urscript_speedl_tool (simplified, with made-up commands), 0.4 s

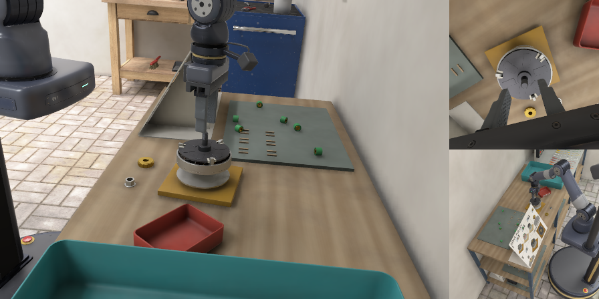R -17 301 742, 0 100 0, -30 0 -95, 44. Base. Camera 445, 3 44 90, 100 -7 0

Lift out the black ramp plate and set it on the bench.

speedl(in_tool([0.001, 0.002, 0.104, 0.00, 0.00, 0.00]), a=5)
rq_move(153)
set_base([0.000, 0.000, 0.000])
